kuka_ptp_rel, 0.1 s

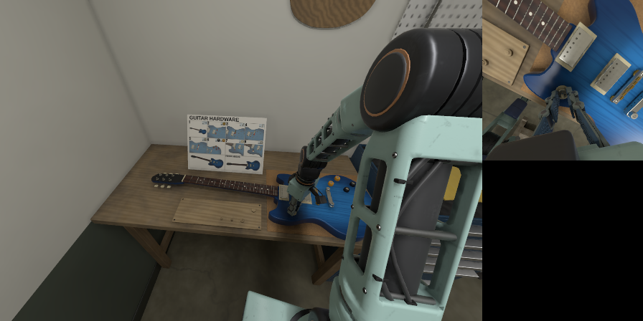R joints -7 26 0 122 0 32 -48, 430 48 73, 0 0 -100, 82 -57 0, 19. Torso joints 425. Base. Head 15 42. Camera 1 157 688, 72 19 -67, 26 -97 0

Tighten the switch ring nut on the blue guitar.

PTP_REL {A1 -2.36, A2 0.11, A3 -2.77, A4 0.01, A5 2.28, A6 0.12, A7 8.70}
GRIP(13.7)
